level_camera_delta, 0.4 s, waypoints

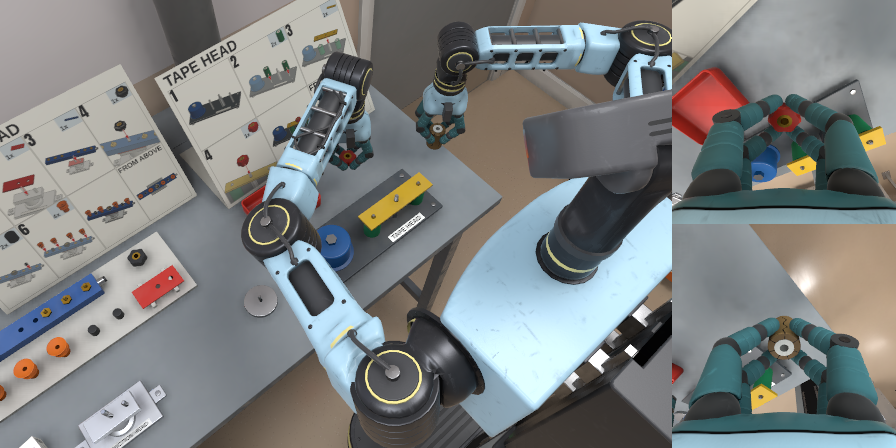R 209 865 725, 0 100 0, 100 0 -4, 9, tips 19 -12 131, 19 13 131, -19 13 130, -19 -12 130. L 21 854 649, 1 100 0, 99 -1 11, 2, tips 19 9 130, 19 -9 130, -19 -9 129, -19 10 130. Base. Camera 1816, 0 87 50, 100 0 0

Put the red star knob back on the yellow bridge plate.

R500500500500500500491t499506498i500490496m500491496r500509496 L575467434499459500498t499500501i500501500m500501500r500498500
